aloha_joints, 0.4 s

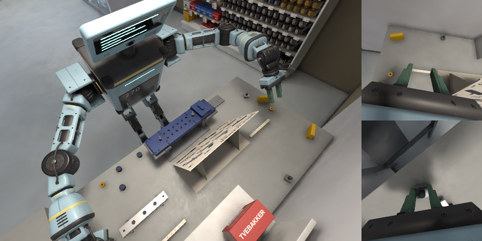R joints 105 45 -93 38 -86 76 -74, 607 -530 20, 0 0 -100, -92 39 0, 29. L joints 122 64 -86 84 -99 65 17, 651 450 251, 57 -4 -82, -9 -100 -1, 46. Torso joints 405. Base. Camera 798 -219 887, -47 31 -83, 64 77 -7
[2.122, 1.112, -1.495, 1.466, -1.726, 1.137, 0.292, 0.42, 1.824, 0.782, -1.623, 0.668, -1.505, 1.329, -1.289, 0.27, 0.405, 0.000, 0.000, 0.000]

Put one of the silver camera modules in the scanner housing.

[2.122, 1.113, -1.495, 1.467, -1.726, 1.137, 0.293, 0.42, 1.845, 0.799, -1.624, 0.699, -1.511, 1.347, -1.274, 0.00, 0.405, 0.000, 0.000, 0.000]
